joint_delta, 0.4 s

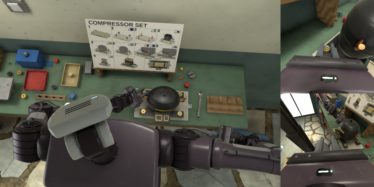R joints 22 110 -97 107 6 67 -157, 175 -368 250, 19 90 -40, 98 -21 0, 24. L joints 29 22 -92 78 15 -14 -136, 436 -103 54, 55 -65 -53, -76 -65 1, 21. Torso joints 942. Base. Camera -10 -103 1339, 32 2 -95, 5 -100 0

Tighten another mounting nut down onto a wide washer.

R500500501501499499500500 L468480509497561455486499 B500500500
